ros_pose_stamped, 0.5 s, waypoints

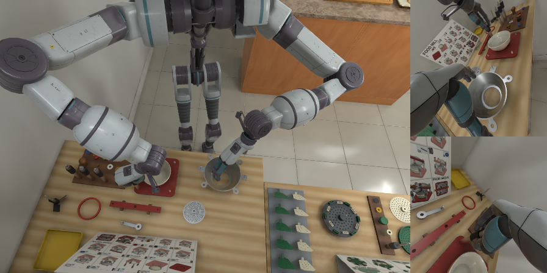R 526 -362 132, -19 2 -98, -3 -100 -1, 20, tips 21 37 153, 34 77 154, 8 78 154. L 514 60 127, 5 10 -99, -51 86 6, 119, tips 22 28 143, 30 -144 144, 6 -144 146. Base. Camera 910 -154 1113, -49 11 -87, 17 99 3
right_pose: {position: {x: 0.5256, y: -0.3616, z: 0.1323}, orientation: {x: -0.995, y: 0.013, z: 0.095, w: 0.008}}
right_gripper: {position: 0.0198}
right_thumb: {thumb_x: 0.0214, thumb_y: 0.0368, thumb_z: 0.1532}
right_index: {index_x: 0.0336, index_y: 0.0766, index_z: 0.1543}
right_middle: {middle_x: 0.0083, middle_y: 0.0775, middle_z: 0.1538}
left_pose: {position: {x: 0.5138, y: 0.0595, z: 0.1268}, orientation: {x: -0.265, y: 0.962, z: 0.042, w: 0.038}}
left_gripper: {position: 0.1190}
left_thumb: {thumb_x: 0.0215, thumb_y: 0.0279, thumb_z: 0.1434}
left_index: {index_x: 0.0303, index_y: -0.1439, index_z: 0.1444}
left_middle: {middle_x: 0.0058, middle_y: -0.1439, middle_z: 0.1460}
base: {forward: 0.0000, left: 0.0000, turn_left: 0.000}

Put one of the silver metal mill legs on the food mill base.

right_pose: {position: {x: 0.5232, y: -0.3610, z: 0.1329}, orientation: {x: -0.901, y: -0.425, z: 0.082, w: -0.028}}
right_gripper: {position: 0.0194}
right_thumb: {thumb_x: 0.0208, thumb_y: 0.0361, thumb_z: 0.1532}
right_index: {index_x: 0.0336, index_y: 0.0758, index_z: 0.1543}
right_middle: {middle_x: 0.0088, middle_y: 0.0775, middle_z: 0.1547}
left_pose: {position: {x: 0.5130, y: 0.0594, z: 0.1271}, orientation: {x: -0.265, y: 0.962, z: 0.042, w: 0.038}}
left_thumb: {thumb_x: 0.0214, thumb_y: 0.0281, thumb_z: 0.1433}
left_index: {index_x: 0.0299, index_y: -0.1442, index_z: 0.1437}
left_middle: {middle_x: 0.0059, middle_y: -0.1440, middle_z: 0.1464}
